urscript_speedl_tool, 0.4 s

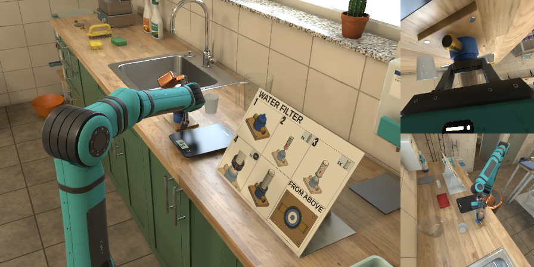R -75 708 1422, -20 57 80, -97 0 -24, 58. Base. Camera 771, 0 50 87, 100 0 0

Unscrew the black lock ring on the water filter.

speedl(in_tool([-0.001, 0.002, 0.000, -0.53, 0.00, -0.36]), a=5)
rq_move(144)
set_base([0.000, 0.000, 0.000])
